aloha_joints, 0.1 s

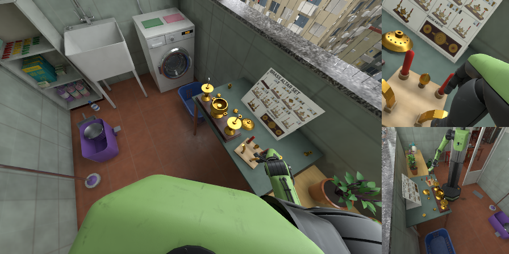R joints -22 30 109 -57 61, 375 -344 168, 9 9 -99, 77 -64 1, 29, tips 15 17 125, 15 79 126, 6 43 75, -10 40 66. Torso joints 850. Base. Camera 114 12 886, 47 9 -88, 18 -98 0
[-0.378, 0.525, 1.907, -1.000, 1.065, 0.30, 0.015, 0.017, 0.125, 0.015, 0.079, 0.126, 0.006, 0.043, 0.075, -0.010, 0.040, 0.066, 0.850, 0.000, 0.000, 0.000]

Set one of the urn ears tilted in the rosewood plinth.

[-0.379, 0.520, 1.892, -0.979, 1.060, 0.23, 0.015, 0.018, 0.125, 0.015, 0.075, 0.126, 0.006, 0.043, 0.075, -0.010, 0.040, 0.065, 0.850, 0.000, 0.000, 0.000]
